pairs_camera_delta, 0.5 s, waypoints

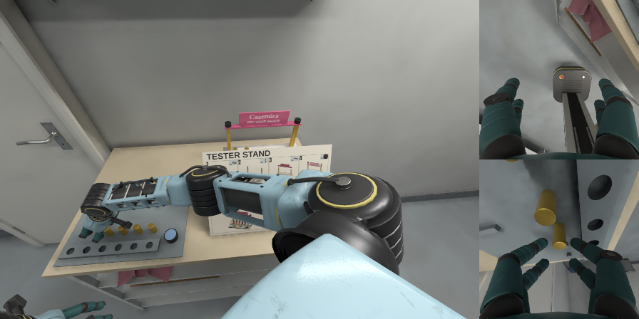R -467 227 640, -49 56 67, -18 69 -70, 32, tips 19 -24 131, 19 24 131, -19 24 131, -19 -24 131. L -350 380 392, 0 71 70, 64 -54 55, 112, tips 19 66 131, 19 -66 131, -19 -66 131, -19 66 131. Base. Head -50 45. Camera 666, 0 -71 -70

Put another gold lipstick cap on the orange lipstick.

R: position x=+0 y=+2 z=+1 rotation rx=+0.6 ry=-0.1 rz=+0.1 grip=-13 thumb thumb_x=+0 thumb_y=+7 thumb_z=+0 index index_x=+0 index_y=-8 index_z=-1 middle middle_x=+0 middle_y=-9 middle_z=-1 ring ring_x=+0 ring_y=+8 ring_z=+0 | L: position x=+0 y=+0 z=+0 | base forward=+0 left=+0 turn_left=+0.0
